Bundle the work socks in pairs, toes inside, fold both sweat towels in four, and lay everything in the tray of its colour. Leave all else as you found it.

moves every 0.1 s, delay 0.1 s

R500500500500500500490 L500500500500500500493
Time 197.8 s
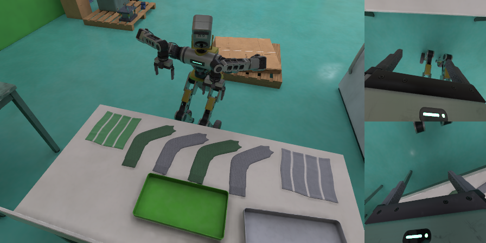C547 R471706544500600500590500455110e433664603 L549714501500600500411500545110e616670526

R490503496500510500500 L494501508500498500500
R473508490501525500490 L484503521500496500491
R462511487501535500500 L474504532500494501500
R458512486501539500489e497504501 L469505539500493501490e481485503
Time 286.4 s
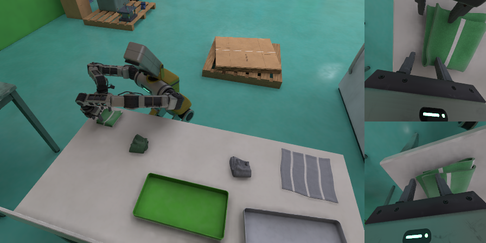C547 R370749506495598480595499469050e338715578 L362749484506598520595500470050e431692465

R500500500
hold
R500497500 L501497499
R501482496 L502483494
R502468491500502500500 L505470486500499500500
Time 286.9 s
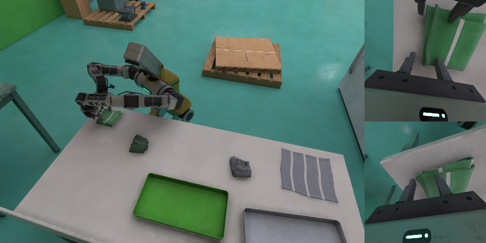C547 R370748506495598480595499469050e338714577 L362748484506598520595500469050e431692465

R502471484501511499500 L512470472498493500500e516481490
R502482479501521498500 L520478460497486499500e524478482
R502491478501530497500 L526487452496482499500e530482474
R502495479502536496500e508481477 L528493449495482498500e531486475
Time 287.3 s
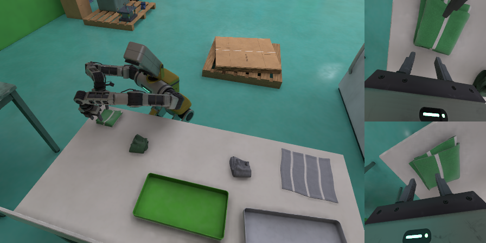C547 R371737499493598482586497449050e339708568 L369737470504598518599499484050e437684461

R501496476502538496500e510476477 L529496448496482498500
R501496473501538496500e511483473 L529496449496482498500
R502497470501538496500e512489470 L529497449496482498500
R503497468501538496500e514490468 L529497449496483498500e527501479
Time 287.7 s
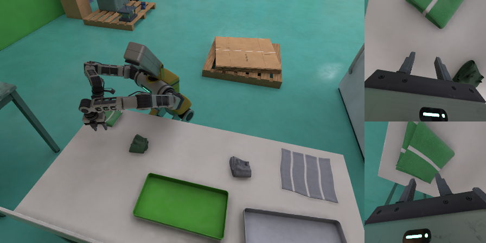C547 R372735488491599490544495410050e344700557 L382735448502599512599496512050e451679451

R503497467501538496500 L529497448496483499500e526504480
R503497467501538496500 L529497449495483499500e523504483
R503497467501538496500 L529496450495483498500e520507484
R503497467501538496500 L528496451496483498500
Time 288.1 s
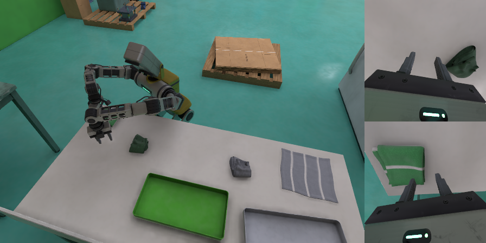C547 R373734473494600498487497401050e351696542 L396733425502600506593496537050e463680442

R503498466501538496500 L525498456497485498500
R503498467501538496500 L520498465497488499500
R504497467501537496500 L511499481498493499500
R503497469500534497500 L503499494
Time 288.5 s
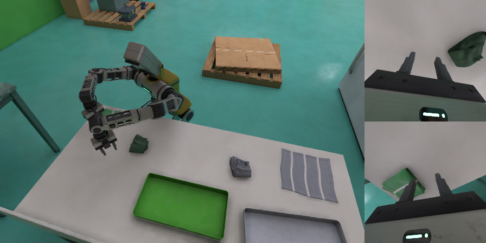C547 R375733459500600502434502425050e362695528 L406732408503600503583496556050e469683438

R502499481500521499500
L500500500
hold
hold
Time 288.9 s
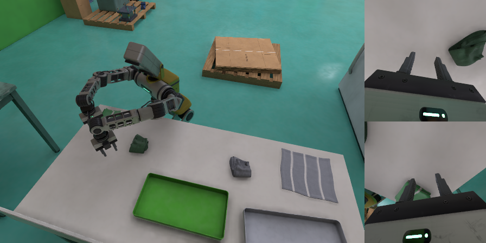C547 R376732452503600502417504444050e371695520 L406732408503600502582496557050e469683438

hold
B500500495
B500500487
B500500477
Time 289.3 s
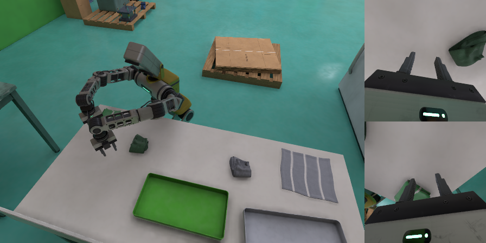C547 R375732453502600502417503444050e371695521 L405732408503600502583496556050e468683438

R499500501 L499500501 B500500468
B500500460
B500500452
L499500500 B500500444
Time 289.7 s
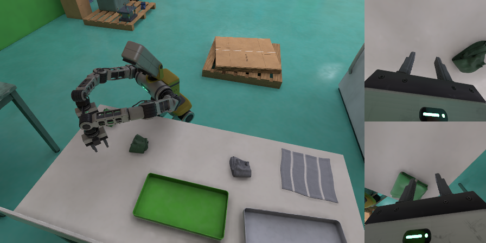C547 R365732463503600502412503453050e368695530 L390732415503600502588496547050e458683438

R499500500500501499500 B500500438
B500500433
R500500501500500500500 B500500428
B500500424
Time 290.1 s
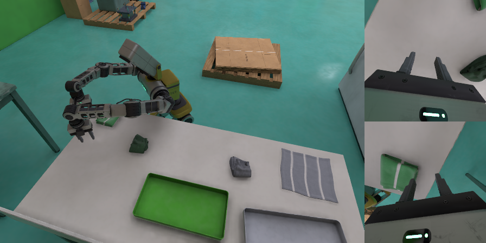C547 R350732483504600501404504472050e367695547 L366732431504600501596496528050e438683440

L500500501 B500500421
L500500501500501501500 B500500420
B500500420
L500500500500500500500 B500500421
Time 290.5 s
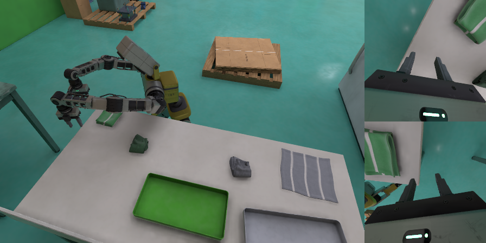C547 R338732511504600500400504496050e370695570 L341732458503600500600497504050e413683449

B500500423
L500500500 B500500426
B500500430
B500500434
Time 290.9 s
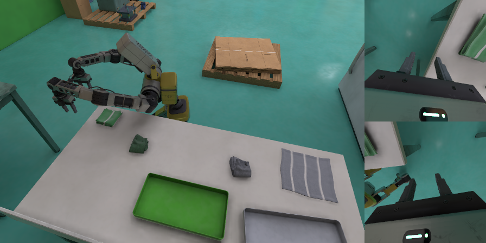C547 R334732541504600499402504519050e378695590 L323732488504600499598496481050e391683463

L500500499 B500500440
B500500448
R500500499 B500500456
B500500463
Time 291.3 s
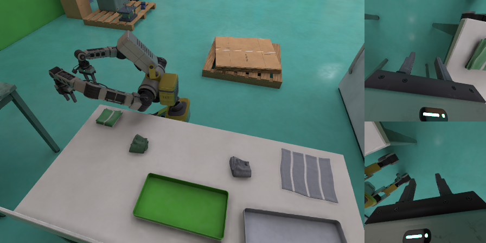C547 R334732563503600498407504536050e387695605 L315732513504600499593496464050e377683477

L500500499 B500500472
R500500499 B500500481
B500500491
L500500499
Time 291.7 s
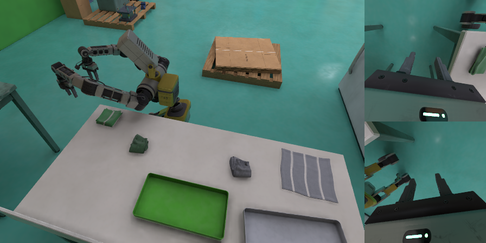C547 R336732572503600498410504543050e393695611 L313732524503600498590496457050e371683484

hold
hold
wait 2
B497500500
B491500500
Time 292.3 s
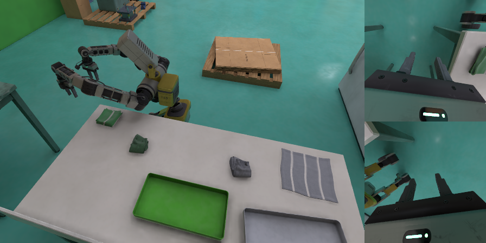C547 R336732572503600498410504543050e393695611 L313732524503600498590496457050e371683484

B484500500
B478500500
B473500499
B467500499
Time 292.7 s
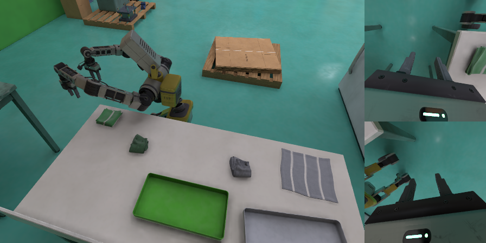C547 R342732570503600498410504543050e399695609 L319732522504600498590496457050e377683483

B462500500
B457500500
B453500499
B448500499
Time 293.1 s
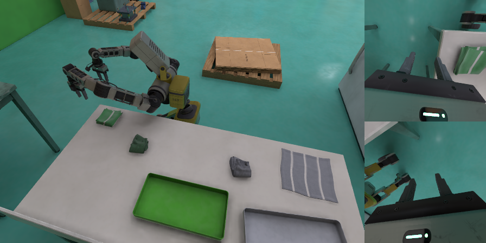C547 R358732566503600498410504543050e415695605 L335732518504600498590496457050e393683479

B444500499
B440500499
B437500499
B434500499
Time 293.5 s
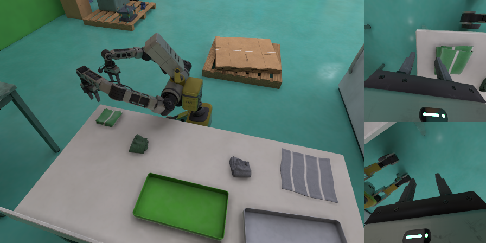C547 R382732561503600498410504544050e439695599 L358732512503600498590496456050e416683473

B432500499
B430500499
B429500499
B428500499
